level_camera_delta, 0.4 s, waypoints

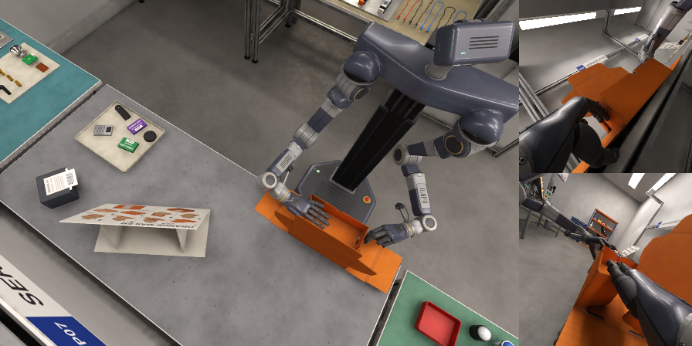R 265 1169 380, 46 88 -15, 70 -46 -55, 28, tips 52 105 74, 26 144 96, 4 154 102, -17 145 97, -40 120 88. L 495 1149 262, -74 57 -37, 60 80 2, 52, tips 15 -12 125, 23 -76 125, 6 -82 125, -10 -40 66, -21 -39 59. Base. Camera 1183, 5 90 43, 100 -5 0

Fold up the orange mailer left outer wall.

R502509500501500499501t499499501i500500501m500500500r500500500l500502497 L498491502500501500506t500500500i503486500m500500500r500500500l500500500 B500500500
